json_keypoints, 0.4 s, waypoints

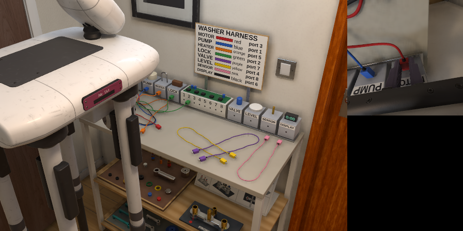R 833 453 48, 37 0 -93, 0 100 0, 17. Base. Camera -544 -789 965, 70 49 -52, 57 -82 -1
{"arm": {"points": [789.0, 453.3, 159.5, 833.4, 434.9, 48.1, 833.4, 471.7, 48.0]}, "base": [0.0, 0.0, 0.000]}

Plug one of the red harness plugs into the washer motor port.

{"arm": {"points": [800.1, 452.3, 159.2, 845.3, 442.3, 48.0, 845.2, 462.3, 48.0]}, "base": [0.1, 0.0, 0.000]}
